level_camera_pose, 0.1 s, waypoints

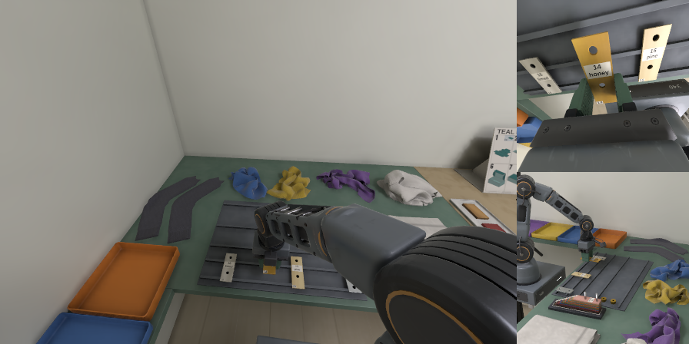R 34 551 304, -1 100 0, 100 1 -9, 35. Base. Camera 628, 0 60 80, 100 0 0
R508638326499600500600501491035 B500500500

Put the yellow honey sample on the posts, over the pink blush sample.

R530632334500600500600500492028
